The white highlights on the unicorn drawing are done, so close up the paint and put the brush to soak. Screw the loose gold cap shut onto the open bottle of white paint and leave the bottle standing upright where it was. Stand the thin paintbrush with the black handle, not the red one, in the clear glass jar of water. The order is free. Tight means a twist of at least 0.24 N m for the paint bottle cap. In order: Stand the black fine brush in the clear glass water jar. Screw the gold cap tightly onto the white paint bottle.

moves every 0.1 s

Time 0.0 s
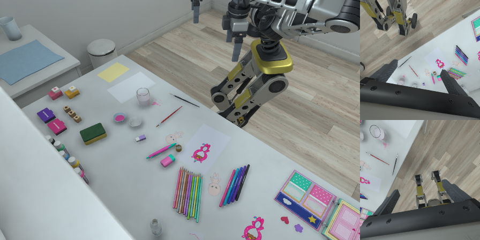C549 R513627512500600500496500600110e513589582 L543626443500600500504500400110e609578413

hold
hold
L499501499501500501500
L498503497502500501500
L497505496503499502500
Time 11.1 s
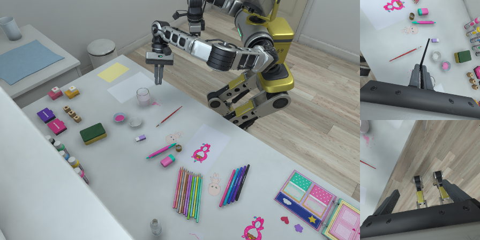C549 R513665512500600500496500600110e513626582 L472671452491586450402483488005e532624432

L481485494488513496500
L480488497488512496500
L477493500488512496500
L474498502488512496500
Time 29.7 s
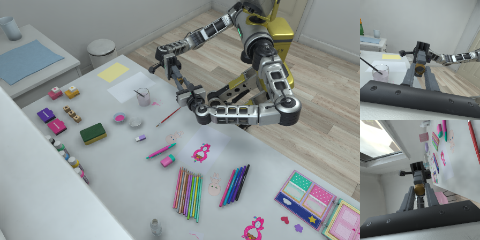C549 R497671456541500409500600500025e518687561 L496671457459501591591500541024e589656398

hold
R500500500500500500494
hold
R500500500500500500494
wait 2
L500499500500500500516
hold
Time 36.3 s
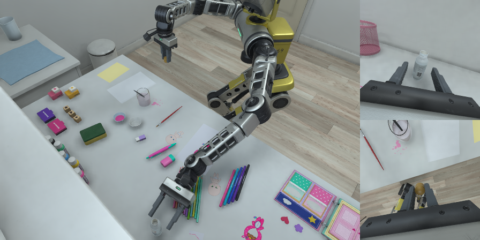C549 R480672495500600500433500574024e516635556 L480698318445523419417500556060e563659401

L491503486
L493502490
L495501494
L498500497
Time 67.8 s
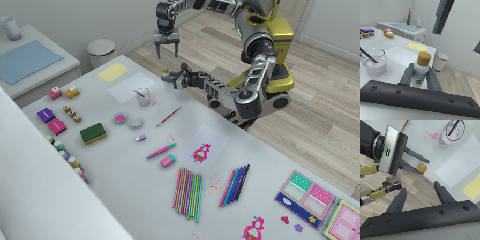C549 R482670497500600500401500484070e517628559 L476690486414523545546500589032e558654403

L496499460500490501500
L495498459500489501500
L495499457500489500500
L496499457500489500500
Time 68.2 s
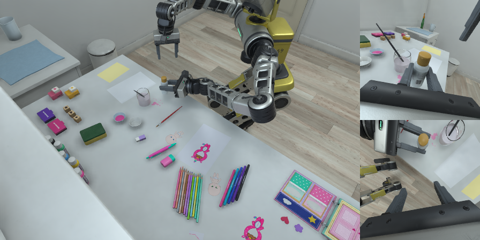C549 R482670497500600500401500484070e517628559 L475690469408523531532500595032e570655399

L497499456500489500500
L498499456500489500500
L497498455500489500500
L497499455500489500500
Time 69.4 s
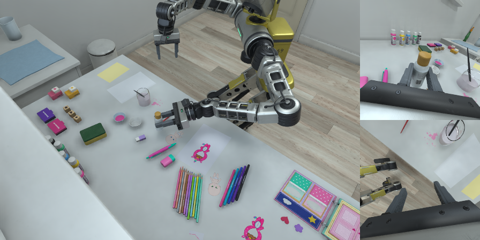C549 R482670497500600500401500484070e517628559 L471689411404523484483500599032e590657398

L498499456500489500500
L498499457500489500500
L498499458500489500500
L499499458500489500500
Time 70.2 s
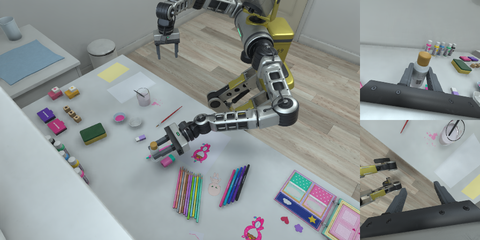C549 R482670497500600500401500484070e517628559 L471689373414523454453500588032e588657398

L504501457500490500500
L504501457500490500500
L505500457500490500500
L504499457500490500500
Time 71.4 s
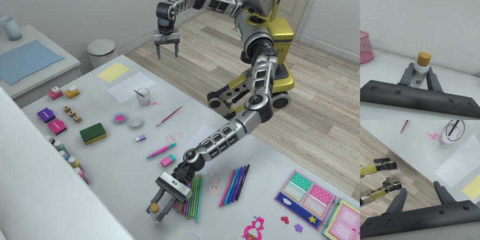C549 R482670497500600500401500484070e517628559 L477690317442523422420500560032e564656401

L500516481500496500500
L500518491500498500500
L500515497
L500510500
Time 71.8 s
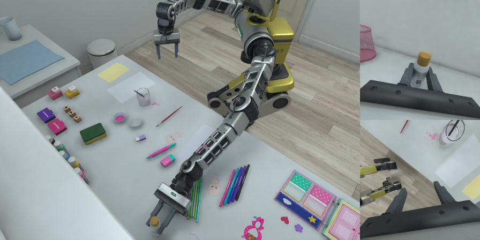C549 R482670497500600500401500484070e517628559 L477697312445522420417500556032e555663405

L500505501
hold
hold
L500502500
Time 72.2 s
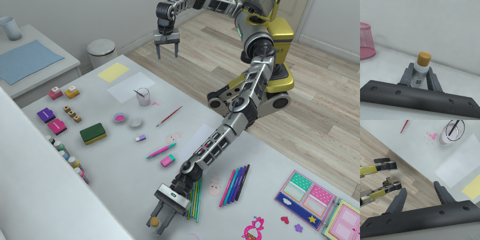C549 R482670497500600500401500484070e517628559 L477698312445522420417500556032e554663405

L499503500
L499504500
hold
hold
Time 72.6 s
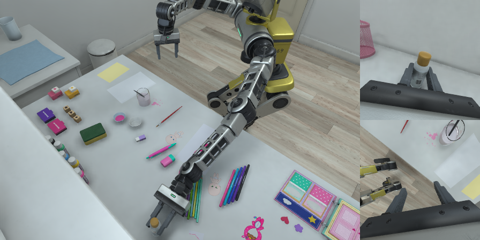C549 R482670497500600500401500484070e517628559 L476699312445522420417500556032e553665406

L500501500500500499515
L500501500500500499513
hold
hold
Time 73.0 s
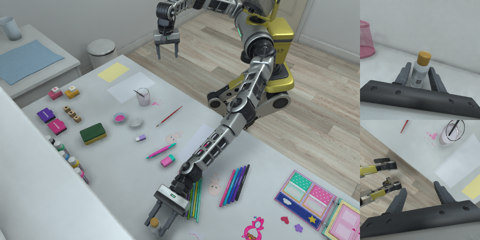C549 R482670497500600500401500484070e517628559 L476700312445523420417501556045e553665406

L500500499500500501515
hold
L500500500
hold
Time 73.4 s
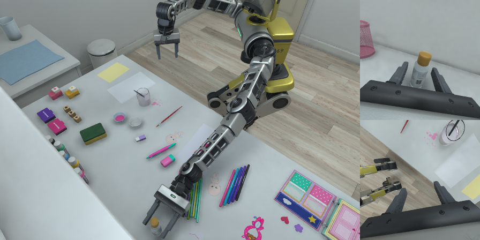C549 R482670497500600500401500484070e517628559 L476700312445523420418500557060e553665406

L500500500500499500510
hold
L500500501
L502498502
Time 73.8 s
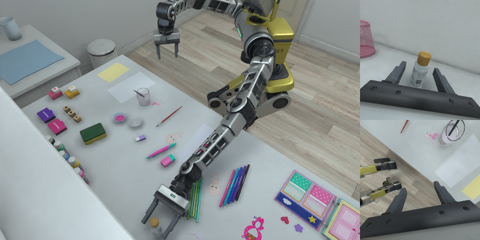C549 R482670497500600500401500484070e517628559 L476700312446522419417500556070e553665406

L504497504
L506495508
L508494512
L511491515
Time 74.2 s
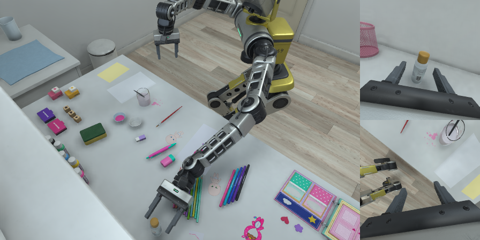C549 R482670497500600500401500484070e517628559 L479697316446523419417500556070e561660402

L512489517
L512485518
L511482517
L511480516
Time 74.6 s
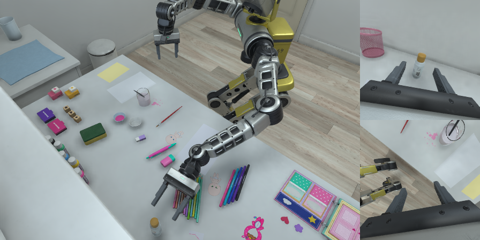C549 R482670497500600500401500484070e517628559 L485690324446523419417500556070e575656399

L510479515
L510480514
L509482513
L507485511
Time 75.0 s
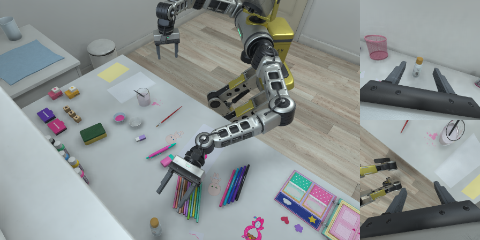C549 R482670497500600500401500484070e517628559 L489682330446523419417500556070e585656398

L505487508
L504492505
L502495503
hold
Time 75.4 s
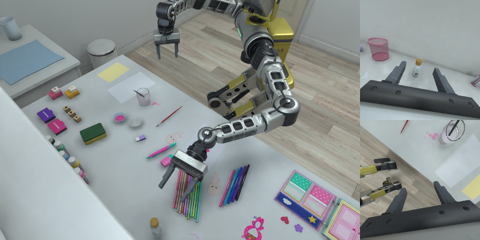C549 R482670497500600500401500484070e517628559 L490679332446523419417500556070e588657398

hold
L500500500
hold
hold
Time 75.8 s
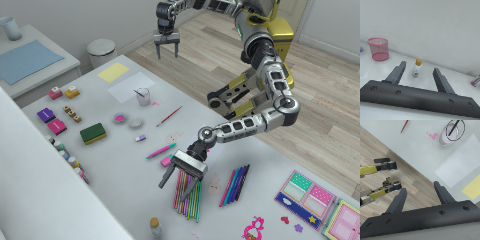C549 R482670497500600500401500484070e517628559 L490679332446523419417500556070e588657398

hold
hold
hold
hold
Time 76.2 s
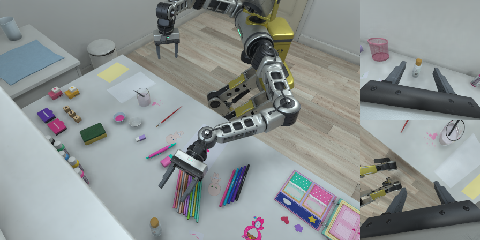C549 R482670497500600500401500484070e517628559 L490679332446522419417500556070e588657398

done
